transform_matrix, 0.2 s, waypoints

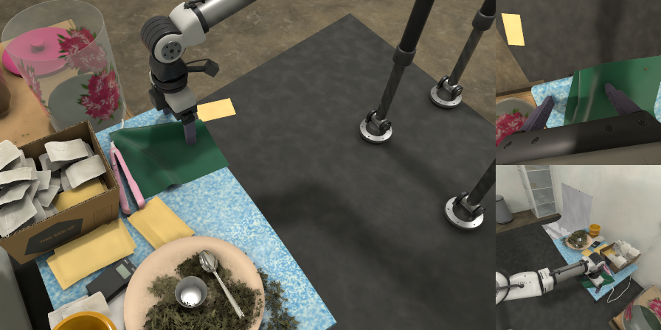R 689 -265 14, 1 0 -100, -3 100 0, 95. Camera 902 362 737, -31 -50 -81, -85 53 -1
matrix: -1.000 -0.028 0.006 0.689 -0.028 1.000 -0.004 -0.265 -0.006 -0.005 -1.000 0.014; gripper: 0.095

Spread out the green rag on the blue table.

matrix: -0.999 -0.043 0.003 0.685 -0.043 0.999 -0.010 -0.275 -0.003 -0.010 -1.000 0.013
